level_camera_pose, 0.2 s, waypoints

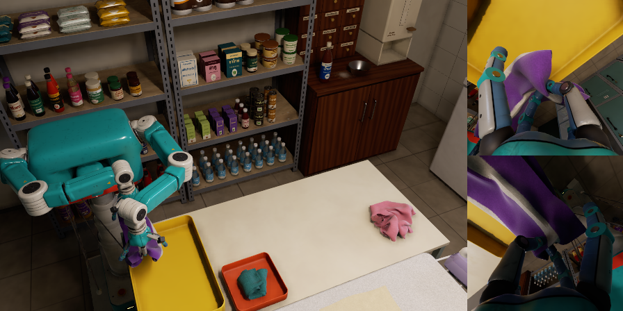R -414 1139 1015, 0 100 1, -38 -1 93, 2, tips 0 -6 121, 75 0 122, 0 9 121, -76 0 121. L -339 1139 831, 0 100 0, 38 0 -93, 2, tips 0 7 124, 75 0 122, 0 -8 123, -83 0 119. Base. Camera 1307, -1 64 76, 100 2 0
R396785504500600501462499593002t500500500i500500500m500500500r500500500 L415785458500600500538500407002t500500500i500500500m500500500r500500500 B500500500

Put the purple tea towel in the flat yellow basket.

R396785504500600500462500593001t500508495m500488493 L415784458500600500538500407000t500491495m500512494r499500499 B500496539
